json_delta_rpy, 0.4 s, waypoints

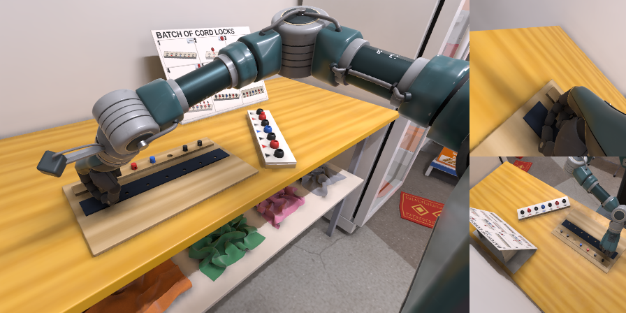R 578 149 12, 0 0 -100, 98 20 0, 0, tips 17 36 106, 19 53 108, 7 44 71, -10 41 64, -21 39 58. Base. Camera 138 249 367, 57 -62 -53, -71 -70 4

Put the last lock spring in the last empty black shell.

{"arm": {"position": {"x": 0.4, "y": 0.8, "z": 11.0}, "thumb": {"thumb_x": 0.2, "thumb_y": 1.8, "thumb_z": -0.6}, "index": {"index_x": 0.0, "index_y": -1.8, "index_z": 0.1}, "middle": {"middle_x": -0.1, "middle_y": -0.1, "middle_z": -0.5}, "ring": {"ring_x": 0.0, "ring_y": 0.0, "ring_z": -1.3}, "little": {"little_x": 0.0, "little_y": 1.0, "little_z": -1.6}}, "base": {"forward": 0.1, "left": 0.0, "turn_left": 0.0}}
